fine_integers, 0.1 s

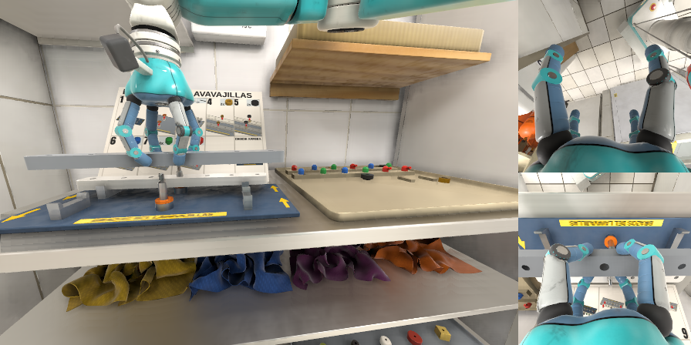R 454 -86 95, 1 0 -100, 95 31 1, 48, tips 0 -30 123, 31 0 123, 0 31 122, -31 0 123. L 296 340 127, 0 0 -100, 0 -100 0, 126, tips 0 73 123, 73 0 123, 0 -73 123, -73 0 123. Base. Head -34 12. Camera 155 -52 124, 81 -55 -20, -56 -83 0
45379,-8649,9461,18458,25315,2,4796,0,-3026,12273,3053,0,12257,0,3110,12248,-3111,0,12256,29635,34032,12744,-31414,-1,74,12610,0,7271,12312,7280,0,12308,0,-7279,12309,-7279,0,12309,0,0,0,-5987,2029

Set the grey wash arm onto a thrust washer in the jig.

45766,-7429,8976,18450,25307,110,3341,0,-1392,11626,710,0,11308,0,843,11373,-741,0,11310,29578,33997,12744,-31417,1,81,12610,0,7274,12311,7282,0,12307,0,-7281,12308,-7281,0,12307,2,-3,-3,-5979,2031
